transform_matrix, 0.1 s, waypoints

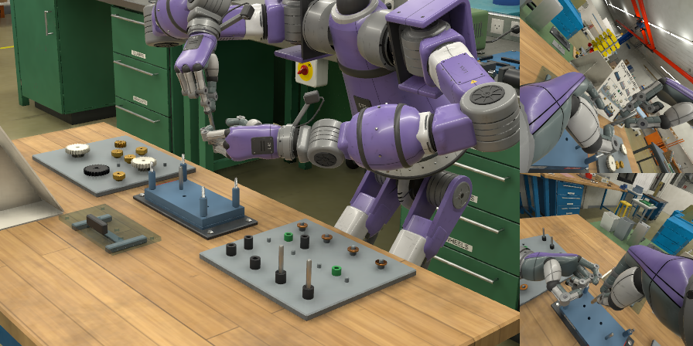R 486 17 216, -5 24 -97, 91 42 6, 0, tips 16 37 125, 17 54 126, 7 45 63, -10 43 55. L 485 41 183, 1 -100 0, -100 -1 8, 19, tips 17 -23 107, 17 -70 108, 7 -43 74, -10 -40 66. Base. Camera 1408 1310 662, -59 -73 -34, -78 63 1
right matrix: -0.418 0.907 -0.048 0.486 0.877 0.417 0.238 0.017 0.236 0.057 -0.970 0.216; gripper: 0.000; thumb: 0.016 0.037 0.125; index: 0.017 0.054 0.126; middle: 0.007 0.045 0.063; ring: -0.010 0.043 0.055
left matrix: 0.076 -0.997 0.008 0.485 0.002 -0.008 -1.000 0.041 0.997 0.076 0.001 0.183; gripper: 0.019; thumb: 0.017 -0.023 0.107; index: 0.017 -0.070 0.108; middle: 0.007 -0.043 0.074; ring: -0.010 -0.040 0.066
base: 0.000 0.000 0.000

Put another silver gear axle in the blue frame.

right matrix: -0.418 0.907 -0.048 0.486 0.877 0.417 0.238 0.017 0.236 0.057 -0.970 0.217; thumb: 0.016 0.045 0.121; index: 0.018 0.043 0.122
left matrix: 0.071 -0.998 -0.001 0.484 -0.002 0.001 -1.000 0.065 0.998 0.071 -0.002 0.183; middle: 0.007 -0.044 0.074
